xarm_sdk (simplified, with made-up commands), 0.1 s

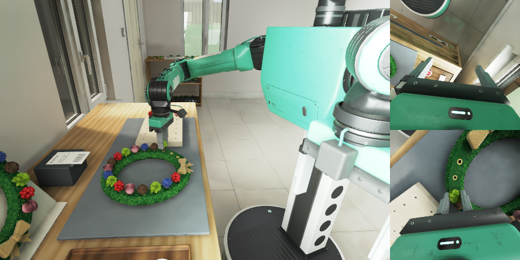R 526 -197 70, 0 1 -100, 63 77 0, 28. L 417 402 253, 0 0 -100, 0 100 0, 110. Base. Camera 677 544 485, -32 -84 -43, -94 35 1
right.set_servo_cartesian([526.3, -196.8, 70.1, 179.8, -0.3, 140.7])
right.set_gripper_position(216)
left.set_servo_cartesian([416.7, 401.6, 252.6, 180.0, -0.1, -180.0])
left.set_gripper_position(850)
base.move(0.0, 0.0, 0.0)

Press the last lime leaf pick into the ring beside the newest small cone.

right.set_servo_cartesian([526.4, -197.3, 64.4, 179.8, -0.2, 140.7])
right.set_gripper_position(1)
left.set_servo_cartesian([416.8, 401.5, 252.5, 180.0, -0.1, -180.0])
base.move(0.2, 0.0, 0.0)
